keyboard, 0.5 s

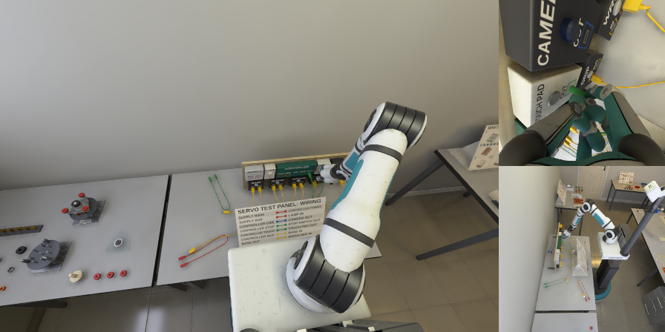R 402 904 610, -6 87 49, -51 40 -77, 21, tips 0 32 85, 11 6 143, -5 -11 125, 3 11 142, 18 6 101. Base. Camera 1875, 0 80 60, 100 0 0

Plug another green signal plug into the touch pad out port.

> r1 w3 z3
